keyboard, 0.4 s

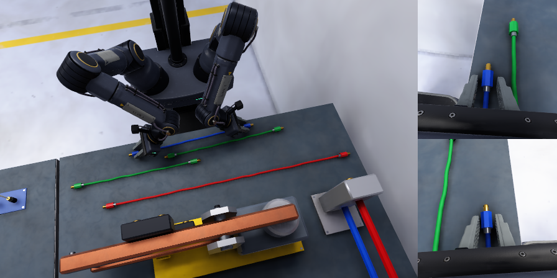R -288 988 404, -65 73 -18, -26 0 96, 25. L 135 988 517, 66 73 19, 27 0 -96, 30. Base. Camera 1005, -1 91 42, 100 1 0

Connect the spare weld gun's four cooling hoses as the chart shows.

R> d1 x25 L> x30
